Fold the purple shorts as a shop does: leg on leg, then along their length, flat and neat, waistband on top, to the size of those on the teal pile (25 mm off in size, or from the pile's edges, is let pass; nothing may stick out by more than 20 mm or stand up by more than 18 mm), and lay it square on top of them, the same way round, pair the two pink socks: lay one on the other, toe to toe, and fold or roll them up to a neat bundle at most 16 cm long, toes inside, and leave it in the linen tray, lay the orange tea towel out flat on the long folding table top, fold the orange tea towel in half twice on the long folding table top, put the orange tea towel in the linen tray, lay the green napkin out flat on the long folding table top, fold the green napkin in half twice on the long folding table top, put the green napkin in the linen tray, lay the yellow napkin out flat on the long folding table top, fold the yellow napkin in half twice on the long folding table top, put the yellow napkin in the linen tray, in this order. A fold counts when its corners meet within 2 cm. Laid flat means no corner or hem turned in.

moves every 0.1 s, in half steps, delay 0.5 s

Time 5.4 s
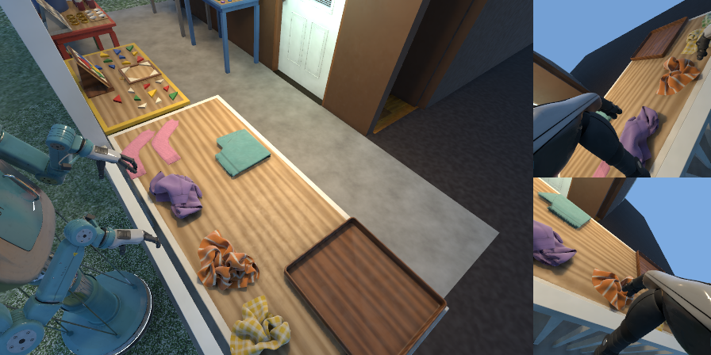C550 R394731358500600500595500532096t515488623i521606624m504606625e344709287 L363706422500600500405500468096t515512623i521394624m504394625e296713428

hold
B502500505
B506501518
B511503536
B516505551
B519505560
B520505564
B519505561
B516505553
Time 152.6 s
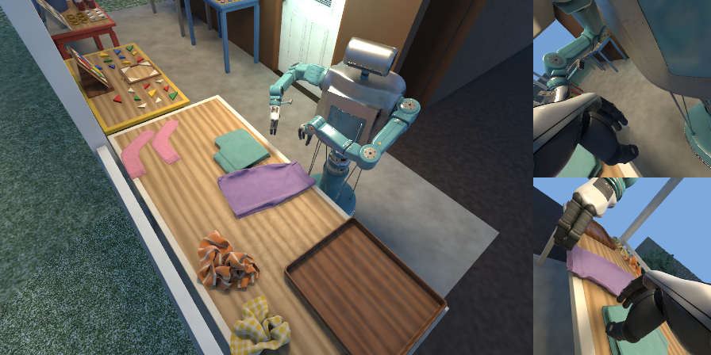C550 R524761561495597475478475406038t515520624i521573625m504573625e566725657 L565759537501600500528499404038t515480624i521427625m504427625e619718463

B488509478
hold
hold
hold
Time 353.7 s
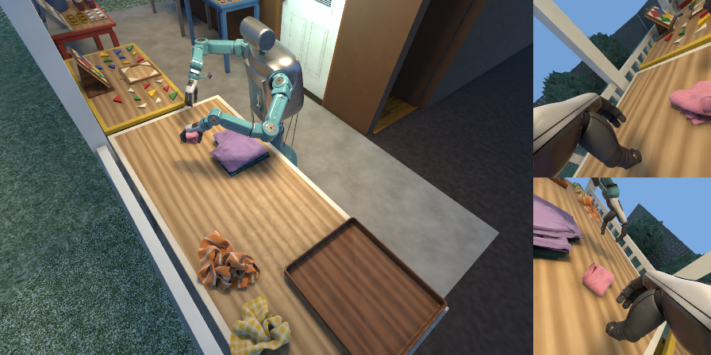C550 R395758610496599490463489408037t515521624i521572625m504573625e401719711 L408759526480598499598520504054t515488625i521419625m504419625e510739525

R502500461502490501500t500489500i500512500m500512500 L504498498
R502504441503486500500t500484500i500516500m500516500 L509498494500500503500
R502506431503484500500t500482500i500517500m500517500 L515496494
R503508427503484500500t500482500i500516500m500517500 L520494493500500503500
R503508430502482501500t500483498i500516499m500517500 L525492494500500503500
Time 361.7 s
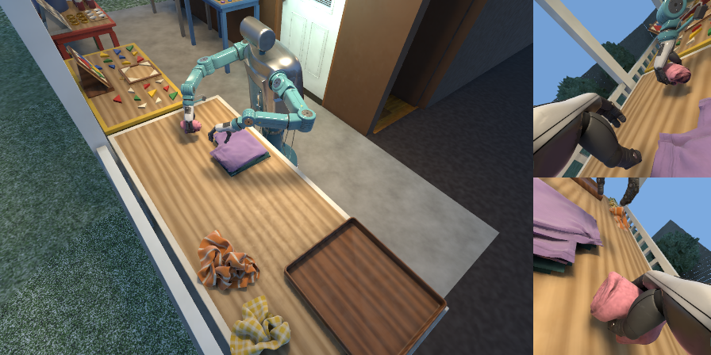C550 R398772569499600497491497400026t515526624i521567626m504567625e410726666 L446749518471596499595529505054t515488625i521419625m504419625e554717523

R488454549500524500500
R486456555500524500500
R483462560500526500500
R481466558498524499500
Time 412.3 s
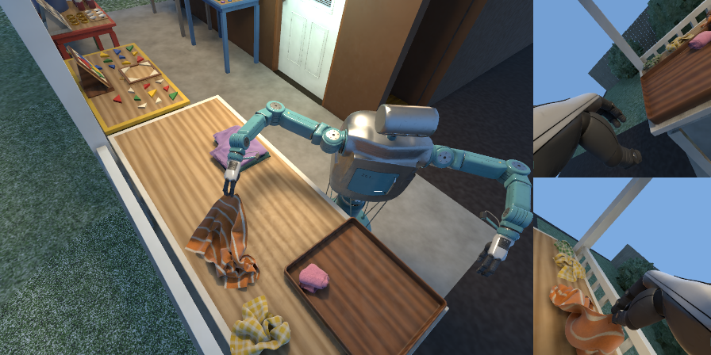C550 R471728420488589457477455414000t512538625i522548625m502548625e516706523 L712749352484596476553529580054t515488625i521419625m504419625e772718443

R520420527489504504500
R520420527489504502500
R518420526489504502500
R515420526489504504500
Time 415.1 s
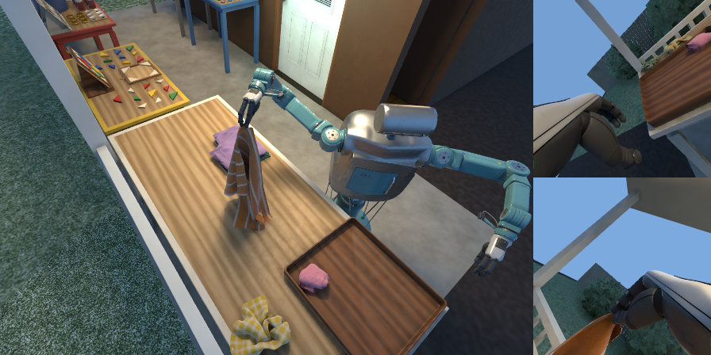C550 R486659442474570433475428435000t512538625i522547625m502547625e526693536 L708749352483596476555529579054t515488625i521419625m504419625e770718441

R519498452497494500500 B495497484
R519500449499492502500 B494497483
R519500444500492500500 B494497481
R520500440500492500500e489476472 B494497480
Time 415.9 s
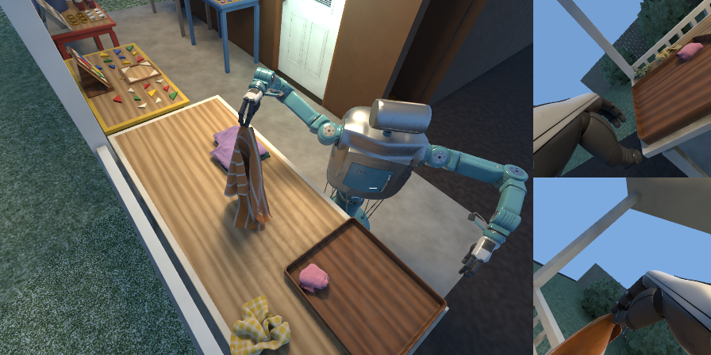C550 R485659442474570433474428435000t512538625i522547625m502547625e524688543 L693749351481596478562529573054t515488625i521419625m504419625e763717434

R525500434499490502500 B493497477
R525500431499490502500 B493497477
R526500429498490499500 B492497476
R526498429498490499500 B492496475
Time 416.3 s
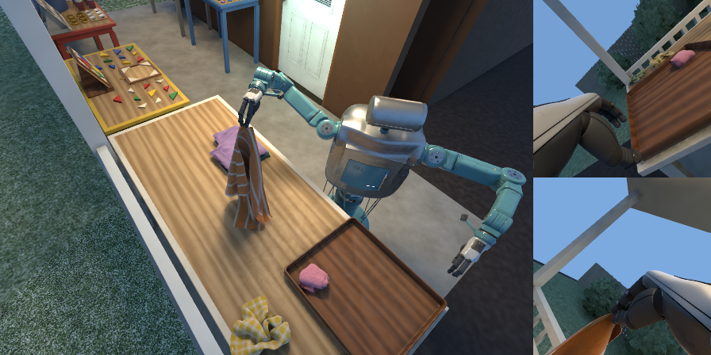C550 R485659443474570433474429435000t512538625i522547625m502547625e523683547 L682749351480596479566529569054t515488625i521419625m504419625e758717429

R527498430499490502500 B493496475
R526500429499490502500 B493497476
R525502426500488500500 B493497476
R526498429498488499500 B493497476
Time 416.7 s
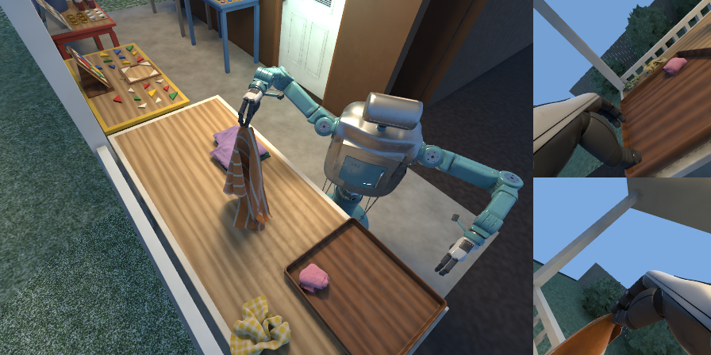C550 R485659443474570433474429435000t512538625i522547625m502547625e524677551 L671749352478596481571529564054t515488625i521419625m504419625e752717425

R523498432498490499500 B493496476
R523500432500490500500 B493496477
R525500434499490502500 B493497477
R524500435499492502500 B493497478
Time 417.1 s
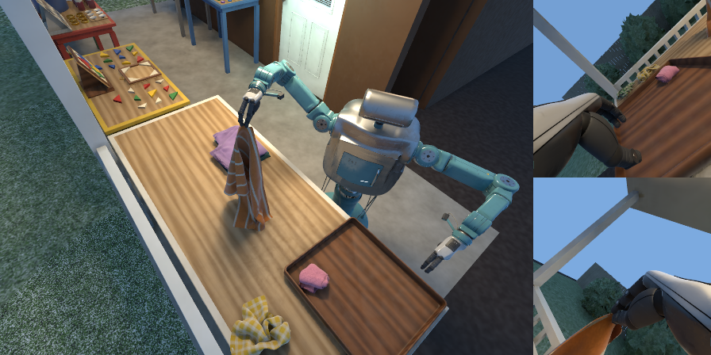C550 R486659443474570434475429435000t512538625i522547625m502547625e525671553 L659749354477596482576529559054t515488625i521419625m504419625e745717420

R524500438498492499500 B493497479
R522500441498490499500 B493497480
R521500443500490500500 B494497480
R519500444500492500500 B495497481
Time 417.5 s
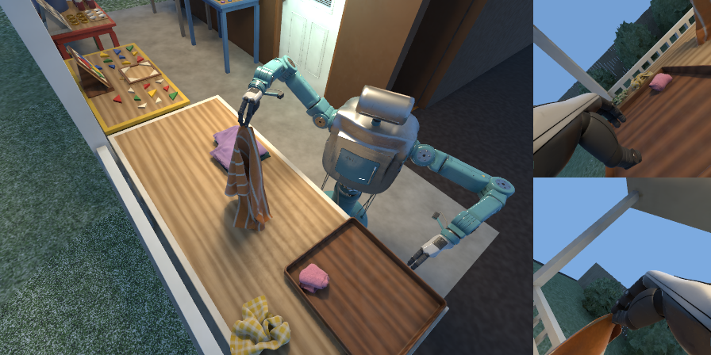C550 R485659443474570433474429435000t512538625i522547625m502547625e526667555 L647749357476596484580529553054t515488625i521419625m504419625e738717417

R519500449499494502500 B495498482
R516500452499494502500 B495498484
R517498455500494500500 B495498485
R513500460500494500500 B496498486
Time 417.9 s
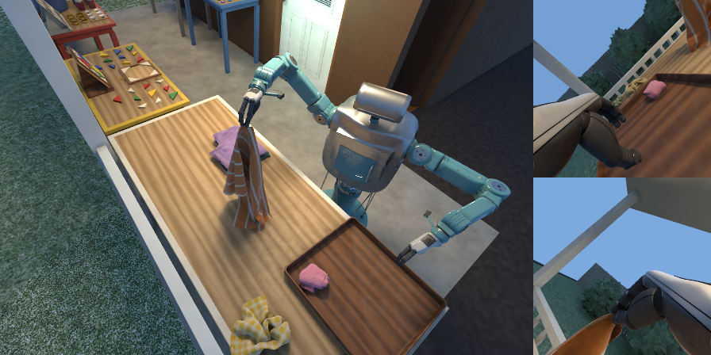C550 R486659443474570433474429435000t512538625i522547625m502547625e527665555 L638749360475596485583529548054t515488625i521419625m504419625e732717414

R512500464498494499500 B496498487
R511500468 B497498489
R510500473500496500500 B497499491
R508500476 B497499492
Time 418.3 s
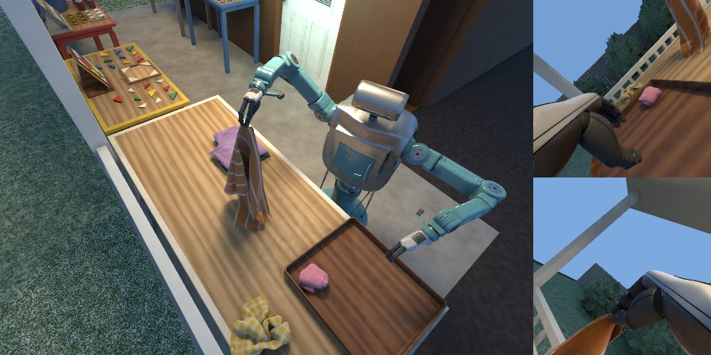C550 R486659443474570433474428435000t512538625i522547625m502547625e529663555 L630749363474596487585529544054t515488625i521419625m504419625e727717412

R507500480500496500500 B498499493
R505498486 B499499495
R503500490 B499499497
hold
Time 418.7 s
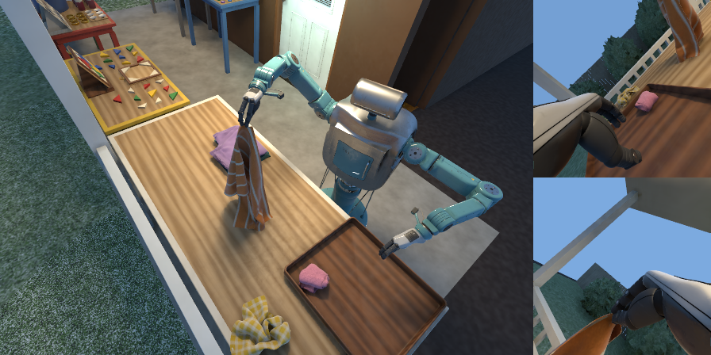C550 R485659443474570433474428435000t512538625i522547625m502547625e529663555 L625749365473596488587529541054t515488625i521419625m504419625e724717411

hold
hold
hold
hold
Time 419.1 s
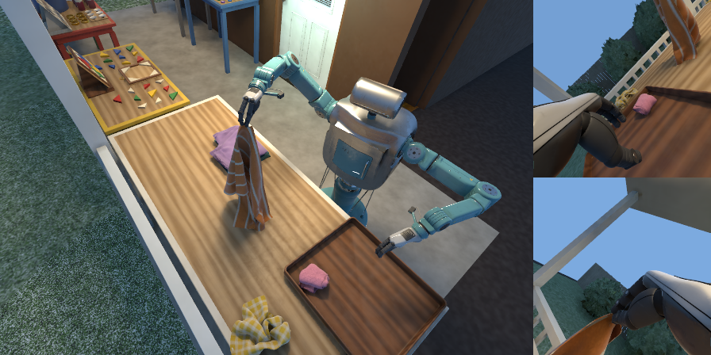C550 R485659443474570433474428435000t512538625i522547625m502547625e529663555 L622749366473596488587529539054t515488625i521419625m504419625e722717410

hold
hold
hold
hold
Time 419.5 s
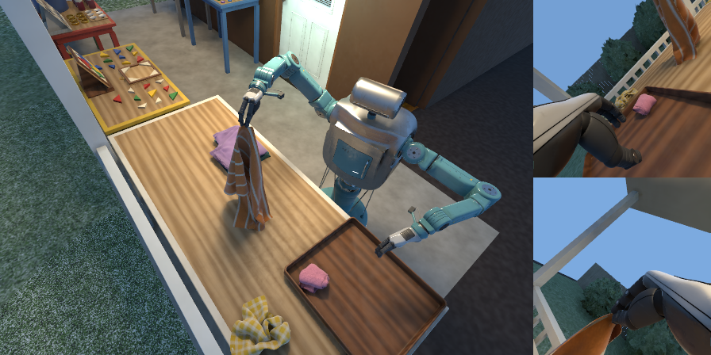C550 R485659443474570433474428435000t512538625i522547625m502547625e529663555 L623749366473596488587529539054t515488625i521419625m504419625e722717410

R500494500499502502500 L486498509506496505500t500498500i500502500m500502500
R500488500 L469498522513494510500t500496500m500501500
R501482498496504502500 L452498534519490514500t500490499i500506500m500503500
R501476498496506502500 L441498541525488516500t500497500i500502500m500501500
R503474500495508504500e517484498 L437496543528486519500t500502500i500499500
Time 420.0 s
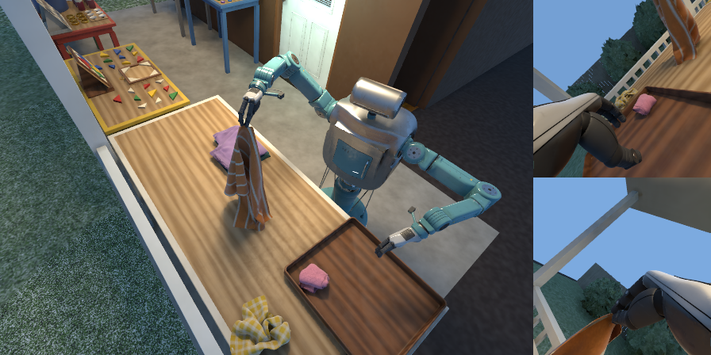C550 R486659443474570433474428435000t512538625i522547625m502547625e529663555 L623749366473596488587529539054t515488625i521419625m504419625e722717410

R501474498495508504500 L437496543529486522500i500498500
R501474498495508504500 L436496545529486522500
R502472501495508504500e515486496 L435496546528486519500
R503472500495506504500 L435498546528486519500
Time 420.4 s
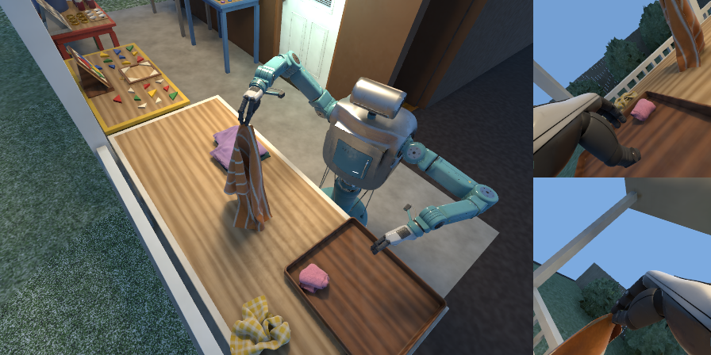C550 R485656443472568433473427437000t512538625i522547625m502547625e532661554 L615749371466594497583531547045t515482624i521422625m504421625e718723407

R502474501495506504500e511492496 L433502545527486520500
R503474500495506504500e508494496 L433502545529486522500
R503474500496508502500e502498497 L433502545529486522500
R503474500496508502500e498498496 L433502545528486519500
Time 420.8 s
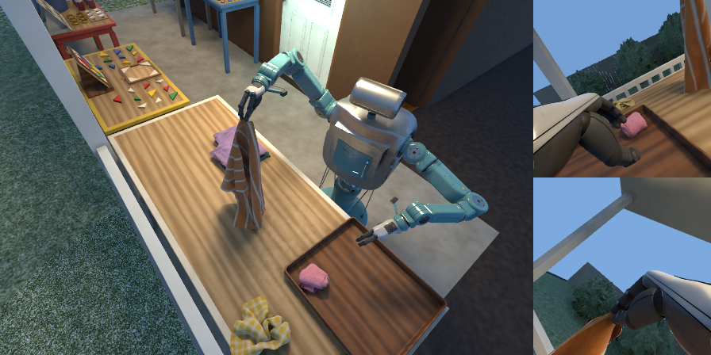C550 R486651443466565432472424441000t512538625i522547625m502547625e535658554 L601748381453587512572531562049t515485625i521421625m504421625e710732404

R501474498495508504500e498500496 L434502548528486519500
R501474498493506502500 L435502546527486520500
R503476500493506502500e499502494 L437502547527486520500
R503474500495506504500e496504495 L437500547527486520500
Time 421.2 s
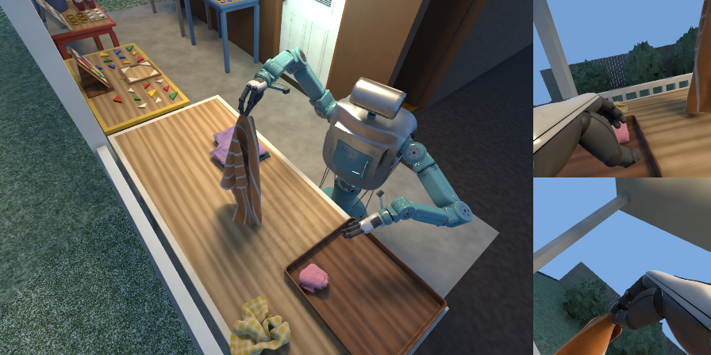C550 R486645443462562431471422445000t512538625i522547625m502547625e536657553 L587747391439576523561527574050t515485625i521421625m504421625e699743402

R500474503495508504500e495504494 L435500546528486519500
R502474501495508504500e496502492 L435502546528486519500
R503474500495506504500e494504491 L438502546527486520500
R501478498496504502500 L449500537522490517500
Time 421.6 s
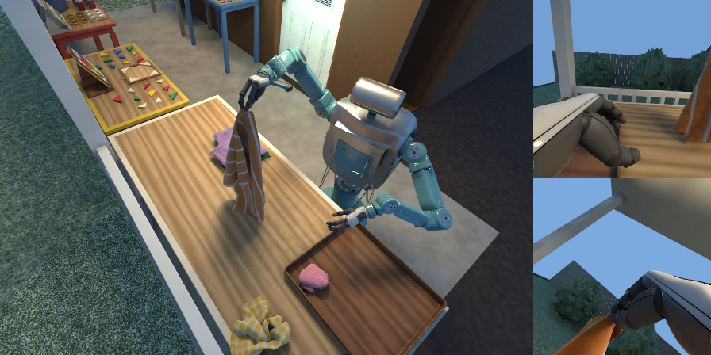C550 R486640443457559431469419450000t512538625i522547625m502547625e536657552 L573747401427561530550518585050t515485625i521421625m504421625e684756405

R500486500497504500500e495502494 L465500526514492511500
R500492500 L482500514508496506500
hold
L500500500500500500500
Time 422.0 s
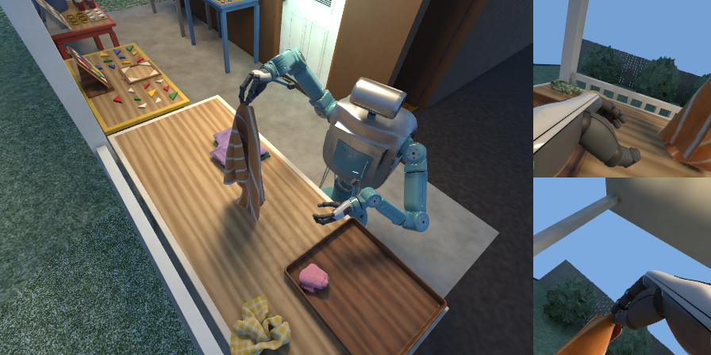C550 R486634443452555432469417454000t512538625i522547625m502547625e535657550 L559747411416543533540506592050t515485625i521421625m504421625e669769414

hold
hold
hold
hold
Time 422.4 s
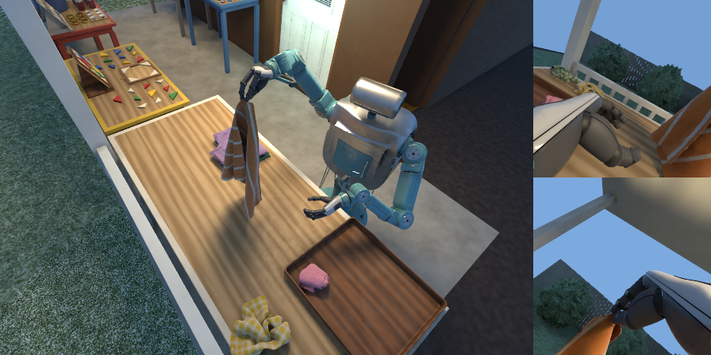C550 R486631443451554432468416456000t512538625i522547625m502547625e535658549 L552746416412534533535500594050t515485625i521421625m504421625e663772419

hold
hold
hold
hold
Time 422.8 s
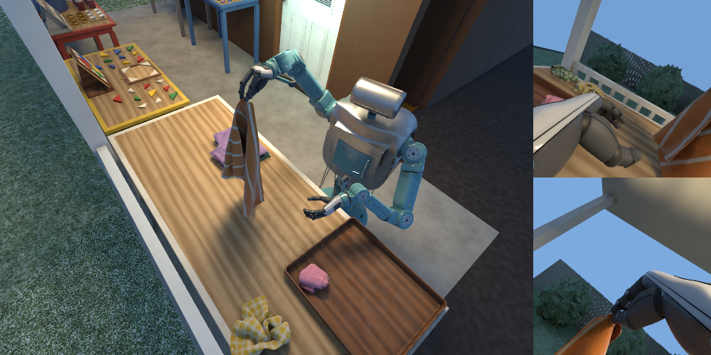C550 R486631443451554432468416456000t512538625i522547625m502547625e535658549 L552746416412534533535500594050t515485625i521421625m504421625e663772419

hold
hold
hold
hold
